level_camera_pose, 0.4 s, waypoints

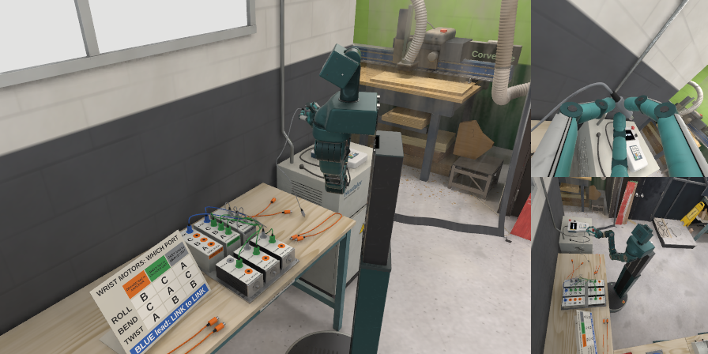R 181 661 1846, -36 3 93, 93 -9 36, 15, tips 0 -16 151, 14 8 151, -13 8 151. Base. Camera 1252, -1 48 88, 100 2 0
R545665712464503593593491536015t500500500i500500500m500500500 B500500500

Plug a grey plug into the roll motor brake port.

R523694698455523586588494548001t501505498i492489494m505503498
